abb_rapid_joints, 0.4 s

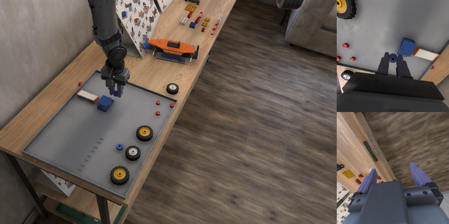R joints 2 8 34 100 18 -106 18, 359 -523 984, 0 0 -100, -94 -34 0, 94. L joints 15 83 -81 102 -26 -18 46, 177 492 852, 0 0 -100, 78 62 0, 23. Torso joints 614. Base. Camera -526 853 1679, 47 -44 -76, -58 -81 11
T_ROB_R: MoveAbsJ [2.2,7.7,34.1,99.5,18.3,-106.5,17.9], vmax, fine, tool0;
T_ROB_R: g_MoveTo 94.0;
T_ROB_L: MoveAbsJ [15.2,82.8,-80.7,101.9,-25.6,-17.5,45.5], vmax, fine, tool0;
T_ROB_L: g_MoveTo 23.4;
Set_torso [613.7];
Set_base [0.0,0.0,0.0];

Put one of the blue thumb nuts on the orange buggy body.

T_ROB_R: MoveAbsJ [2.3,7.7,34.1,99.6,18.3,-106.7,17.9], vmax, fine, tool0;
T_ROB_L: MoveAbsJ [29.2,73.0,-79.5,103.7,-43.8,-24.9,66.2], vmax, fine, tool0;
T_ROB_L: g_MoveTo 12.2;
Set_torso [612.7];
